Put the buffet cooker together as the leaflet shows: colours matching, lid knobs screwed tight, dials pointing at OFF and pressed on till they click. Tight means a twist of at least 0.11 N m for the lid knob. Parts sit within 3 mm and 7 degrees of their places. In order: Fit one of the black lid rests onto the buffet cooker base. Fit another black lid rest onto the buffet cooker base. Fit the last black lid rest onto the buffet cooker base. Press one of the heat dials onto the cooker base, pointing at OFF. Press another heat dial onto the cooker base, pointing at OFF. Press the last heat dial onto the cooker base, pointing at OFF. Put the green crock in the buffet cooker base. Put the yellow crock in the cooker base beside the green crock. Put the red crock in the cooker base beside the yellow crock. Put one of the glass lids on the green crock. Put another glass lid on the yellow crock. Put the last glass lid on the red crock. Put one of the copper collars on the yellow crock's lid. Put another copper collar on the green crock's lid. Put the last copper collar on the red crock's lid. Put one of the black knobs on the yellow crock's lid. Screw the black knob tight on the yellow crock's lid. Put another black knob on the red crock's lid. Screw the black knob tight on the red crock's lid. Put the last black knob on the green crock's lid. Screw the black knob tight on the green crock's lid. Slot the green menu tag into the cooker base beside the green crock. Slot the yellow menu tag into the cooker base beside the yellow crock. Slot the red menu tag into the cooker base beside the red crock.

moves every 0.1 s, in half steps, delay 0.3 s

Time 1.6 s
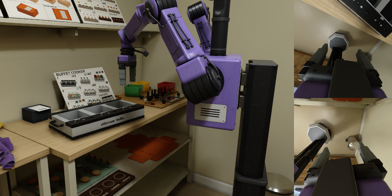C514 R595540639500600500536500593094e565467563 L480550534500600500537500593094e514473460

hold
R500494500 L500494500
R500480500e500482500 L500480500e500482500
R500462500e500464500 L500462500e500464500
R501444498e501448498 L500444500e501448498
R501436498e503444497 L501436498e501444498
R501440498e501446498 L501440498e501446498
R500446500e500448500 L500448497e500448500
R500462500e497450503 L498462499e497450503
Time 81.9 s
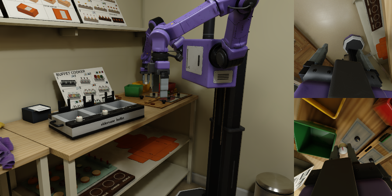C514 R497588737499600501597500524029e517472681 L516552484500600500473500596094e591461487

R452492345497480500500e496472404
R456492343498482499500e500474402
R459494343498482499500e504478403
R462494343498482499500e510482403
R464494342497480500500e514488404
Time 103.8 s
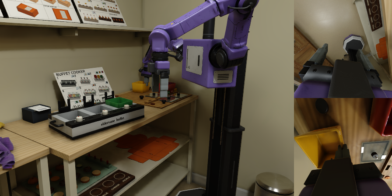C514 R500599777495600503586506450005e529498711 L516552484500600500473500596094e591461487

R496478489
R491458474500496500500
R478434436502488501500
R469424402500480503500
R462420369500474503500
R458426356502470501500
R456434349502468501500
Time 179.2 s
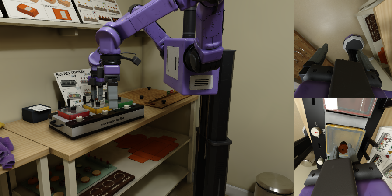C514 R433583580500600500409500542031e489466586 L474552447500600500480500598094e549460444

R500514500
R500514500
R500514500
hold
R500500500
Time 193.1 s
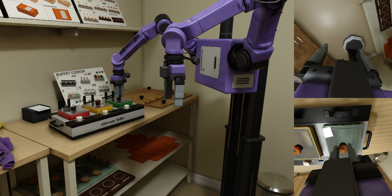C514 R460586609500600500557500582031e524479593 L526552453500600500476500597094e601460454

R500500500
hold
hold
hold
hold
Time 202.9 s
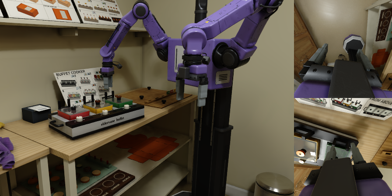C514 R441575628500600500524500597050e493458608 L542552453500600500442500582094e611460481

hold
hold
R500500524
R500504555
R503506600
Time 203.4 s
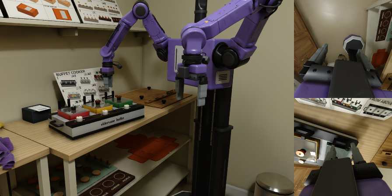C514 R441575629500600500524500597050e493458608 L541552453500600500442500582094e611460481

R507508633
R513510656
R516510665
R522510667
R526510665503502500500
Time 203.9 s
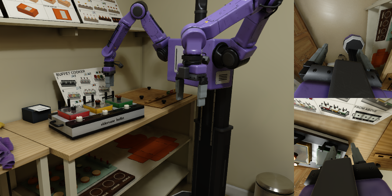C514 R442576648500600499524501597050e489458621 L541552453500600500442500582094e611460481

R531510667
R531510667e490530592
R526514665e488538593
R518518666e478554584
R503526664e472570587
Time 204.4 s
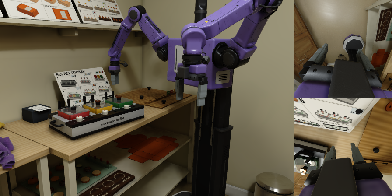C514 R447578683500600499525501597050e487462642 L541552453500600500442500582094e611460481

R488534664e474586591
R473548657e477604599
R461564649
R457588627
R458608598
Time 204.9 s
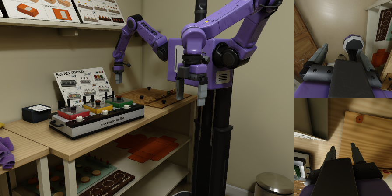C514 R447584716501600499525501597050e482477661 L541552453500600500442500582094e611460481

R470606562503502503500
R484590534
R494556513
hold
hold
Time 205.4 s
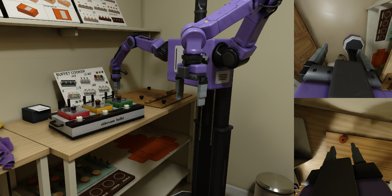C514 R440604736501600499525500597050e482505678 L541552454500600500442500582094e611460481

hold
hold
hold
hold
hold
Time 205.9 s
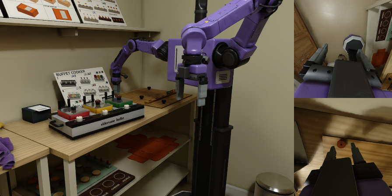C514 R440607736500600500526500597050e482508679 L541552453500600500442500582094e611460481

R498500499
hold
hold
R498500499
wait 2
R498514496
R498528490498498499500
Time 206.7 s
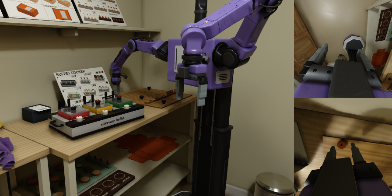C514 R440607736500600500526500597050e482508679 L541552453500600500442500582094e611460481

R499538492
R498536496
R500524500
hold
hold
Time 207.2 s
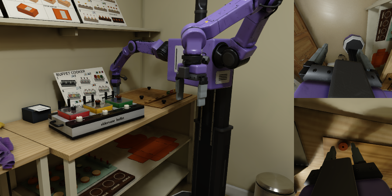C514 R439612735500600500525500597050e483512680 L541552453500600500442500582094e611460481

hold
R498500499500500500460
R498500499500500500460
R500500500500500500460
R500500500500500500490
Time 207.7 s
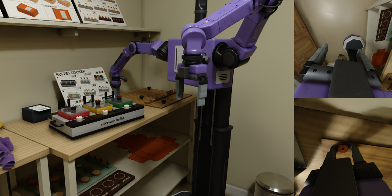C514 R439614735500600500525500597048e483513681 L541552453500600500442500582094e611460481

R500500500500500500490
R500500500500500500490
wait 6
R502500501
hold
hold
hold
R501476498
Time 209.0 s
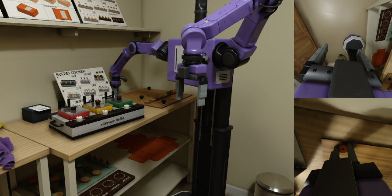C514 R439614735500600500525500597029e483513681 L541552453500600500442500582094e611460481

R501446496
R501404493
R505374488
R510354477
R513346464
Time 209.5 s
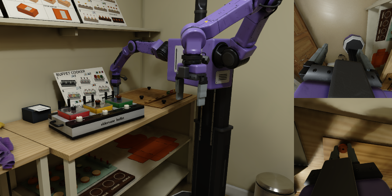C514 R439607735500600500525500597029e481507678 L541552454500600500442500582094e611460481

R517352441
R518366418e507380406
R517394388e508390390
R514422364e510404382
R506454346e514422383
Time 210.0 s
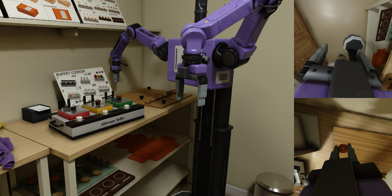C514 R441577726499600500525500597029e481481664 L541552454500600500442500582094e611460481

R500476338e514438386
R490490338e513454390
R481496338e512464394
R471498338e514476398
R465498338e514484401
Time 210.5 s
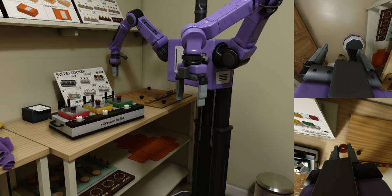C514 R442567696500600501525499597029e484464640 L541552453500600500442500582094e611460481

R460496338e514492404
R457496339e516496408
R454496339e515502412
R453498340e517504425
R453498340
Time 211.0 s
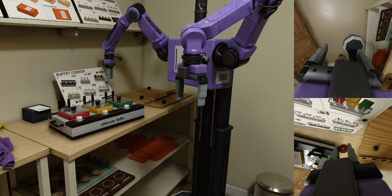C514 R435565663500600501525499597029e486461619 L541552453500600500442500582094e611460481

R453498340
R454498342
R456498340
R459500340
R460502338499500502500
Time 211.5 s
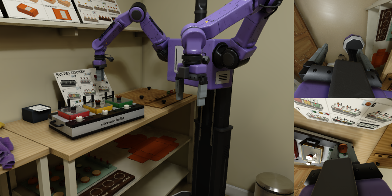C514 R425565630500600500525500597029e489463603 L541552453500600500442500582094e611460481

R461504340e501538438
R463506338
R463508338
R465512338
R467516339
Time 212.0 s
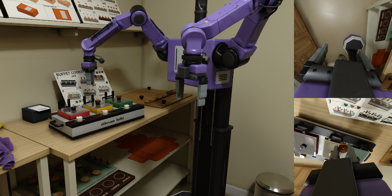C514 R417565597500600500525500597029e490470590 L541552453500600500442500582094e611460481

R470522342
R472536349
R474548364
R483560401
R487562441
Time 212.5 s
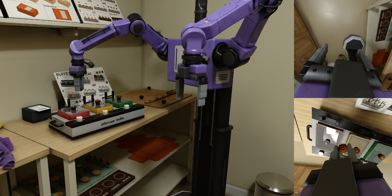C514 R410568564500600501525499597029e486483582 L541552453500600500442500582094e611460481

R494546476
hold
hold
hold
hold
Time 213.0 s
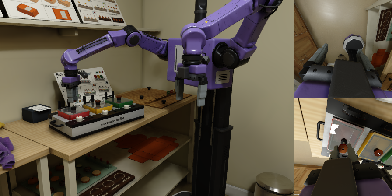C514 R407579551500600500525500597029e481495580 L541552453500600500442500582094e611460481

R500500500
R499502502
R498504506
R496506510
R498510509
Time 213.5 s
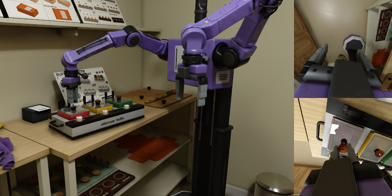C514 R407579551500600500525500597029e481495580 L541552453500600500442500582094e611460481

R499512504e500512494
R500514500
R500514500503498500500
R500514500
R500514500
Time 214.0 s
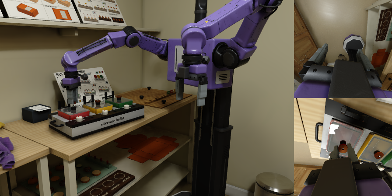C514 R407581552500600500525500597029e481497579 L541552453500600500442500582094e611460481

R500514500
R500516500
R502516501
R500514500
R500514500
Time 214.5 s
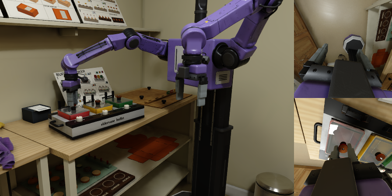C514 R407584552500600501524499597029e480499579 L541552453500600500442500582094e611460481

R500512500
hold
hold
R498502499500500500500
hold
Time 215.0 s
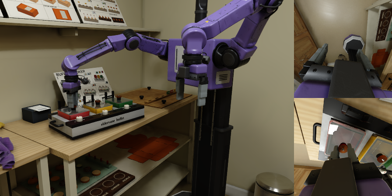C514 R407585552499600501524500597029e480500579 L541552454500600500442500582094e611460481

hold
hold
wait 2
R502502501500500500517
hold
hold
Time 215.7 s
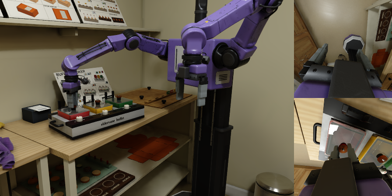C514 R407585552499600500524500597029e480500579 L541552453500600500442500582094e611460481

hold
hold
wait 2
R499478504500500500504
R501456517
R505438552
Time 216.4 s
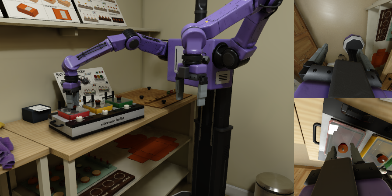C514 R407586552499600500524500597046e480499579 L541552453500600500442500582094e611460481

R514436591500498500500
R521450629
R527468650500496497500
R531486659500496497503e515432537
R536498660500496497500
